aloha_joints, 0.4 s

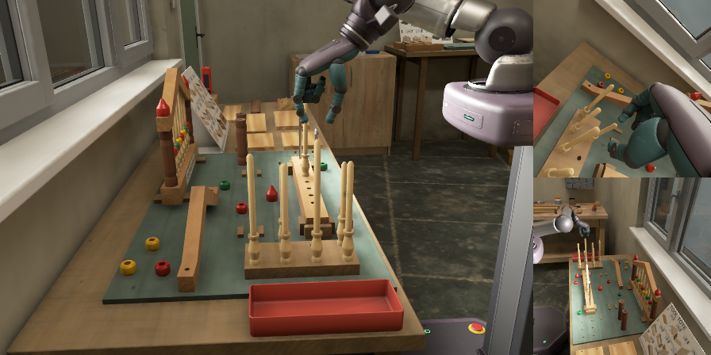R joints 34 70 97 121 71 -87 -87, 473 178 317, 5 0 -100, 100 -4 5, 17, tips 15 25 124, 15 69 125, 6 44 74, -10 40 66, -21 39 60. Torso joints 731. Base. Camera 583 987 510, -2 -94 -35, -100 3 -3
[0.586, 1.216, 1.694, 2.111, 1.242, -1.511, -1.518, 0.17, 0.015, 0.025, 0.124, 0.015, 0.069, 0.125, 0.006, 0.044, 0.074, -0.010, 0.040, 0.066, -0.021, 0.039, 0.060, 0.731, 0.000, 0.000, 0.000]

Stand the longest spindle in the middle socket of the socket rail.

[0.535, 1.209, 1.682, 2.087, 1.235, -1.500, -1.515, 0.17, 0.015, 0.025, 0.124, 0.014, 0.069, 0.125, 0.006, 0.044, 0.073, -0.010, 0.041, 0.065, -0.021, 0.039, 0.060, 0.731, 0.000, 0.000, 0.000]
